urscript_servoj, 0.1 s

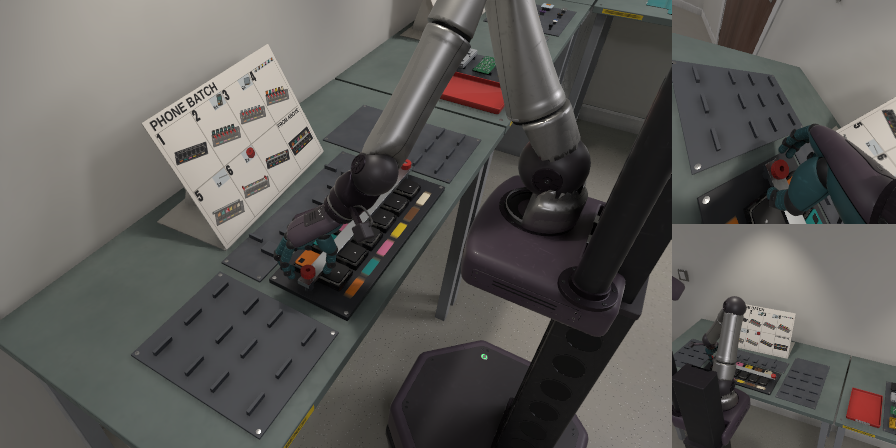R joints -3 30 46 125 74 -24 -79, 383 296 50, 0 -1 -100, 81 58 0, 51, tips 15 14 124, 24 79 125, 7 79 125, -10 41 66, -22 39 59. Torso joints 680. Camera 5 819 737, 39 -64 -67, -85 -52 0
servoj([-0.0513, 0.5278, 0.8001, 2.1799, 1.2911, -0.4116, -1.3809])
rq_move(120)
set_thumb([0.015, 0.014, 0.124])
set_index([0.024, 0.079, 0.125])
set_middle([0.007, 0.079, 0.125])
set_ring([-0.010, 0.041, 0.066])
set_little([-0.022, 0.039, 0.059])
set_torso([0.680])

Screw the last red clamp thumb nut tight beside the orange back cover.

servoj([-0.0426, 0.5034, 0.6555, 2.1417, 1.2191, -0.0266, -1.7037])
rq_move(121)
set_thumb([0.015, 0.013, 0.124])
set_index([0.024, 0.080, 0.125])
set_middle([0.007, 0.080, 0.125])
set_ring([-0.010, 0.041, 0.067])
set_little([-0.021, 0.039, 0.059])
